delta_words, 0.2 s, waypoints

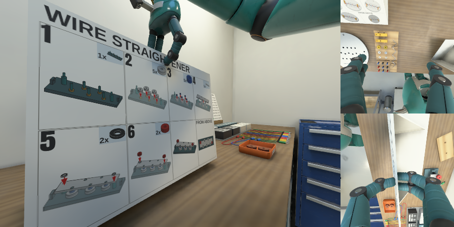R -14 -104 279, 0 100 1, -67 -1 75, 0, tips 0 -11 130, 12 5 131, -12 5 130. L -464 -182 8, 0 100 0, 75 0 66, 126, tips 0 75 145, 12 -74 147, -12 -74 147. Base. Head -41 2. Camera 195, 0 4 100, 100 0 0

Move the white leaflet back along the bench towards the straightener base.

R right 63 up 1 away 54 cw 1t500506496i500494496m500495497 L up 1 tipaway 0 B500500500 E501500
